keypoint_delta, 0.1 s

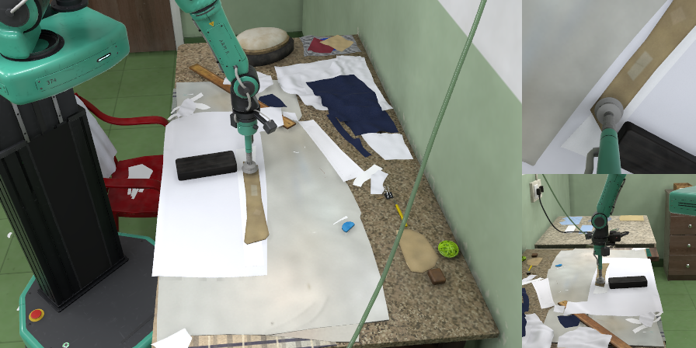R -48 934 1087, 1 100 0, -69 1 -73, 40. Camera 944, -1 66 75, 100 2 0

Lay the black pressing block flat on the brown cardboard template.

R500490500
